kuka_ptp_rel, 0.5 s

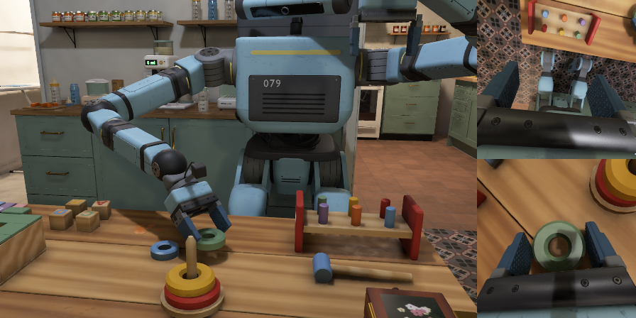R joints 64 44 -82 95 -106 34 -4, 679 -163 58, 45 60 -67, 80 -60 0, 73. L joints 97 30 -68 91 -83 115 -117, 599 166 421, 0 0 -100, 0 -100 0, 94. Torso joints 205. Camera 1405 2 410, -96 -14 -26, -14 99 0

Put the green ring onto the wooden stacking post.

R: PTP_REL {A1 7.83, A2 -5.63, A3 3.25, A4 -10.78, A5 11.91, A6 7.62, A7 -9.02}
R: GRIP(62.7)
